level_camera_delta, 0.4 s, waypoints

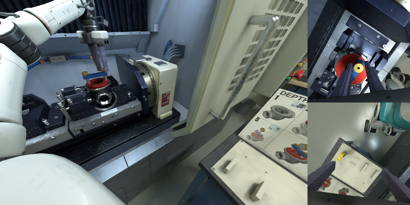R 368 121 -30, 0 100 0, -85 0 52, 128. L -272 182 545, 0 100 0, 95 0 -30, 33. Base. Camera 1387, 0 60 80, 100 0 0

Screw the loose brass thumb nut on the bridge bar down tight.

L500500500501390500499 B500500500
